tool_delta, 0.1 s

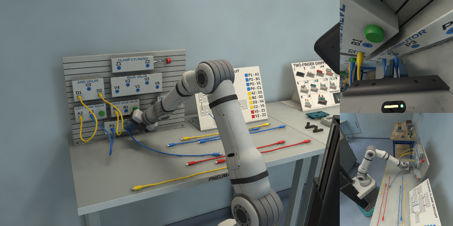R -191 539 1170, -73 56 40, 68 68 28, 12. Base. Camera 606, 0 37 93, 100 0 0

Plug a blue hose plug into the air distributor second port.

R504500503500500500488
